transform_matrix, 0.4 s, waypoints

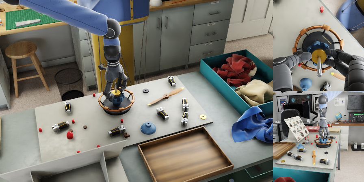R 693 -224 94, -1 1 -100, -62 79 1, 37, tips 0 -31 158, 15 28 160, -15 29 160. Base. Camera 1808 -509 1014, -74 26 -62, 35 94 -1
matrix: -0.787 -0.617 -0.012 0.693 -0.617 0.787 0.008 -0.224 0.005 0.014 -1.000 0.094; gripper: 0.037; thumb: 0.000 -0.031 0.158; index: 0.015 0.028 0.160; middle: -0.015 0.029 0.160
base: 0.000 0.000 0.000

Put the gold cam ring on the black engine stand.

matrix: -0.791 -0.612 -0.013 0.693 -0.612 0.791 0.015 -0.224 0.001 0.020 -1.000 0.095; gripper: 0.047; thumb: 0.000 -0.035 0.158; index: 0.015 0.034 0.160; middle: -0.015 0.034 0.160
base: 0.000 0.001 0.000
